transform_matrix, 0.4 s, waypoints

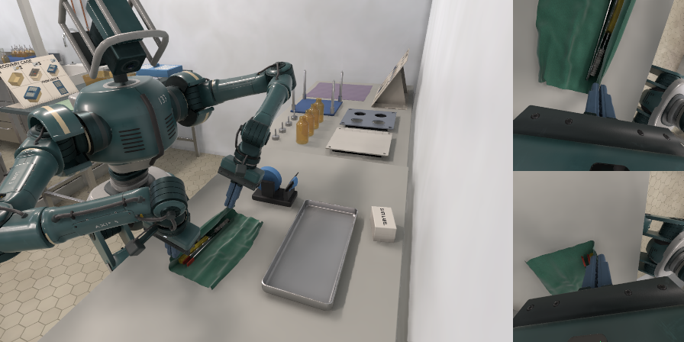R 406 -174 932, -37 16 -92, -91 -25 33, 2. L 378 42 933, -23 -32 -92, -91 -25 32, 2. Base. Camera 933 -485 1440, -57 67 -48, 77 63 -5
right matrix: 0.177 -0.912 -0.369 0.406 -0.956 -0.249 0.156 -0.174 -0.235 0.325 -0.916 0.932; gripper: 0.002
left matrix: 0.334 -0.913 -0.234 0.378 -0.913 -0.251 -0.322 0.042 0.235 0.321 -0.917 0.933; gripper: 0.002
base: 0.000 0.000 0.000

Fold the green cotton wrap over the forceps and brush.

right matrix: 0.147 -0.859 -0.490 0.427 -0.965 -0.234 0.122 -0.171 -0.219 0.455 -0.863 0.923; gripper: 0.004
left matrix: 0.364 -0.860 -0.358 0.397 -0.904 -0.234 -0.357 0.046 0.224 0.453 -0.863 0.923; gripper: 0.004
